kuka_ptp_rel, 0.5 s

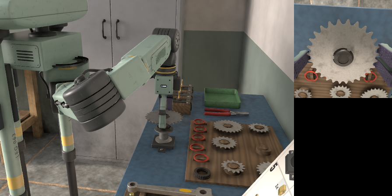R joints 53 103 -63 136 -61 98 -103, 502 95 81, 0 0 -100, -20 98 0, 116. Torso joints 572. Base. Camera 733 -738 459, -31 89 -34, 95 32 0

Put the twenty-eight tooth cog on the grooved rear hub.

PTP_REL {A1 0.03, A2 -0.14, A3 -0.28, A4 0.20, A5 -0.28, A6 -0.15, A7 0.05}
GRIP(99.9)
